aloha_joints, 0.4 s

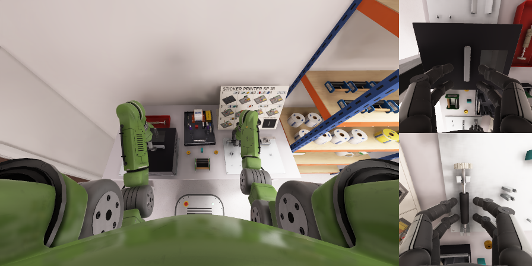R joints 7 -5 37 63 140 118 -47, 493 -246 36, -1 0 -100, -100 -1 1, 28, tips 18 -22 147, 18 22 147, -18 22 147, -18 -21 147. L joints 10 -37 79 72 118 151 -72, 409 252 188, 0 0 -100, 100 0 0, 46, tips 18 31 147, 18 -31 147, -18 -31 146, -18 31 147. Torso joints 847. Base. Head 0 60. Camera 99 0 827, 50 0 -87, 0 -100 0
[0.166, -0.651, 1.382, 1.259, 2.053, 2.629, -1.250, 0.36, 0.018, 0.031, 0.147, 0.018, -0.031, 0.147, -0.018, -0.031, 0.146, -0.018, 0.031, 0.147, 0.115, -0.079, 0.654, 1.094, 2.442, 2.064, -0.827, 0.22, 0.018, -0.022, 0.147, 0.018, 0.022, 0.147, -0.018, 0.022, 0.147, -0.018, -0.021, 0.147, 0.847, 0.000, 0.000, 0.000, 0.002, 1.048]

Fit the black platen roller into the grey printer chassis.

[0.166, -0.651, 1.382, 1.259, 2.054, 2.629, -1.250, 0.37, 0.018, 0.030, 0.147, 0.018, -0.031, 0.146, -0.018, -0.032, 0.146, -0.018, 0.032, 0.147, 0.119, -0.069, 0.636, 1.090, 2.460, 2.034, -0.815, 0.22, 0.018, -0.022, 0.147, 0.018, 0.022, 0.147, -0.018, 0.022, 0.147, -0.018, -0.022, 0.147, 0.847, 0.000, 0.000, 0.000, 0.001, 1.048]
